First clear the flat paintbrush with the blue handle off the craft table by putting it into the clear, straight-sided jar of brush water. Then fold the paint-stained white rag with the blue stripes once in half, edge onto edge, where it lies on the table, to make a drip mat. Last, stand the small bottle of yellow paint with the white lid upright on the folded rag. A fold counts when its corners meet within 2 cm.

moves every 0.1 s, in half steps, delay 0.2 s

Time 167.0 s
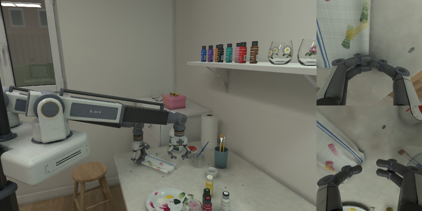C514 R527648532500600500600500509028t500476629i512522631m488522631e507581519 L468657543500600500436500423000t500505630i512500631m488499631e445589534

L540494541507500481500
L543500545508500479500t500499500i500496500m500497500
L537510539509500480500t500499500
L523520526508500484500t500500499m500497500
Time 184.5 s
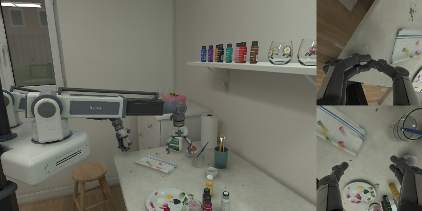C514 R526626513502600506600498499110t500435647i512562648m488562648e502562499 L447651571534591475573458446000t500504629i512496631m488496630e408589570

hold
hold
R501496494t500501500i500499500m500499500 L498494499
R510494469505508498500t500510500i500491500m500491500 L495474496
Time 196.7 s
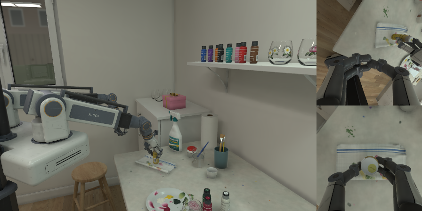C514 R492644539522591536584500446025t500479645i512522647m488521646e460580502 L443621564534591475573458446000t500504629i512496631m488496630e404563563

hold
Rt500510497i500491498m500493498
Rt500504499i500496499m500497499
Rt500499500i500501500m500501500
Rt500498500i500502500m500502500
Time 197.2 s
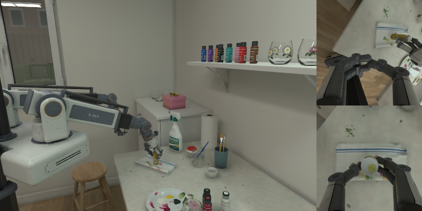C514 R492645539522591536584500446025t500479645i512522647m488521646e460580502 L443621564534591475573458446000t500504629i512496631m488496630e404563563

Rt500497500i500503500m500503500
Rt500497500i500504500m500504500
Rt500491500i500509500m500509500
Rt500486500i500513500m500514501
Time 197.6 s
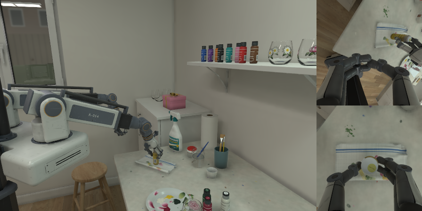C514 R492644539522591536584500446031t500476646i512525647m488523646e460580502 L443621564534591475573458446000t500504629i512496631m488496630e404563563

hold
Rm500507500
hold
hold
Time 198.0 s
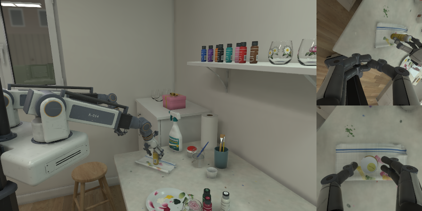C514 R492644539523591536584500446056t500463646i512537647m488536647e460580502 L443621564534591475573458446000t500504629i512496631m488496630e404563563

Rt500499500
R497476496
R496444494
R495412491
R494392490
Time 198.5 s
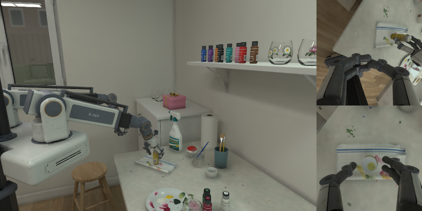C514 R492642538523591536584500446059t500461646i512538647m488538647e460579502 L443621565534591475573458446000t500504629i512496631m488496630e404563563

R492384489
R492384489
R494396493
R499414497
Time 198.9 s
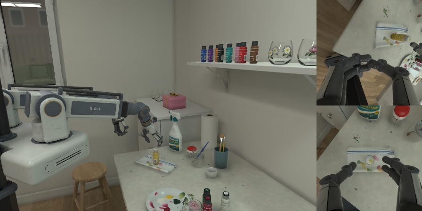C514 R491620536523591536584500446059t500461646i512538647m488538647e458563499 L443621564534591475573458446000t500504629i512496631m488496630e404563563

R501446498
R500476500
hold
hold
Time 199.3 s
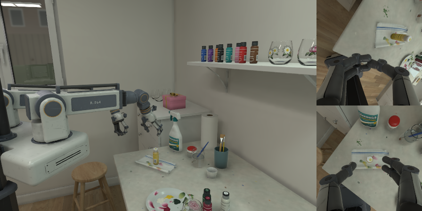C514 R490606536523591536584500446059t500461646i512538647m488538647e457550498 L443621564534591475573458446000t500504629i512496631m488496630e404563563

hold
R498496499
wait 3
Lt500504500i500496500m500496500
Lt500514502i500486501m500486501
Lt500521502i500480500m500480500
Lt500520500i500480500m500480500
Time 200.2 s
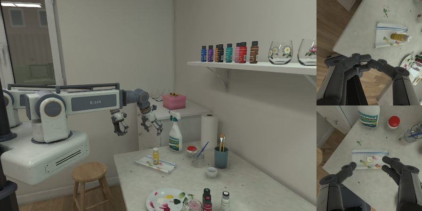C514 R490605536523591536584500446059t500461646i512538647m488538647e457549498 L443621564534591475573458446000t500505629i512495631m488496630e404563563

hold
hold
hold
hold
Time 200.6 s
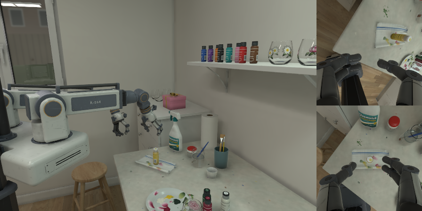C514 R490605536523591536584500446059t500461646i512538647m488538647e457549498 L443621564534591475573458446035t500527630i512474631m488475631e404563563

hold
hold
hold
hold
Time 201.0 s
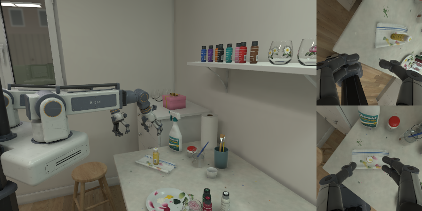C514 R490605536523591536584500446059t500461646i512538647m488538647e457549498 L443621564534591475573458446040t500529630i512472631m488472631e404563563

hold
hold
hold
hold
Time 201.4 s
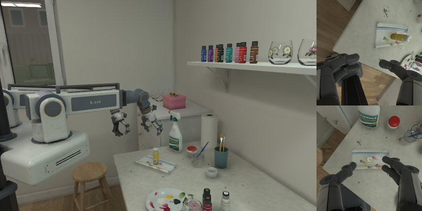C514 R490605536523591536584500446059t500461646i512538647m488538647e457549498 L443621564534591475573458446040t500529630i512472631m488472631e404563563

done
